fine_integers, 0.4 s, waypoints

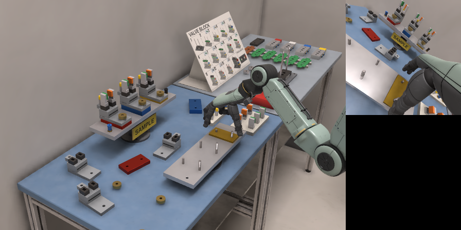R 533 -230 955, 0 0 -100, 98 -20 0, 114, tips 20 -11 148, 30 122 150, 8 123 150, -13 49 74. Base. Camera 256 1074 1763, 30 -82 -50, -94 -34 0
53341,-23008,95491,24317,19812,-1,11379,1974,-1065,14824,3043,12155,15039,761,12292,15012,-1344,4885,7384,0,0,0

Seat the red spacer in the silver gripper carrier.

59055,-15366,98439,19295,24850,-2,11482,1995,-1088,14848,3048,12277,15004,846,12377,14952,-1344,4867,7952,-1,0,-1
